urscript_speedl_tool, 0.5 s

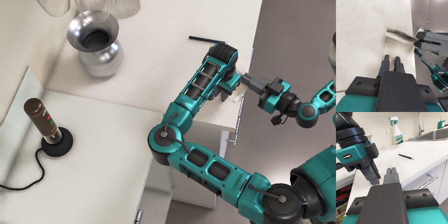R 162 1212 734, -77 3 63, 63 9 77, 2. L 85 1245 703, 0 100 1, 77 0 -63, 18. Camera 2168, -6 89 46, 100 6 0

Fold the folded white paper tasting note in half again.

speedl(in_tool([-0.002, -0.015, 0.000, 0.00, -0.02, -0.58]), a=5) # right
rq_move(255) # right
speedl(in_tool([0.000, 0.000, 0.000, 0.00, 0.00, 0.00]), a=5) # left
rq_move(208) # left
